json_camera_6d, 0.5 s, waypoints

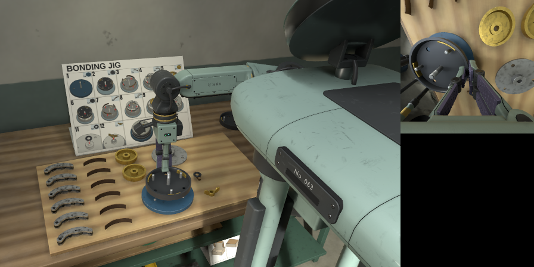R -105 93 1070, -5 89 45, -27 -44 85, 6. Base. Camera 726, 8 -85 -52
{"arm": {"position": [-0.105, 0.093, 1.070], "rotation": [-0.960, 0.083, -0.266, -0.275, -0.440, 0.855], "gripper": 0.006}, "base": [0.000, 0.000, 0.000]}

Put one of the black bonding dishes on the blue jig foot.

{"arm": {"position": [-0.106, 0.112, 1.080], "rotation": [-0.960, 0.083, -0.267, -0.276, -0.432, 0.859], "gripper": 0.000}, "base": [-0.001, 0.000, 0.000]}
